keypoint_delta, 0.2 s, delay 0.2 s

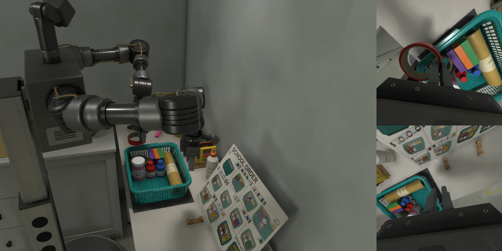R 41 717 914, 0 100 0, 6 0 -100, 13. L -193 830 1248, 0 100 0, 81 0 -58, 6. Base. Camera 1820, 2 51 86, 100 -4 0

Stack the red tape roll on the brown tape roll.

R500500500 L512499431494499500507499497 B500500500
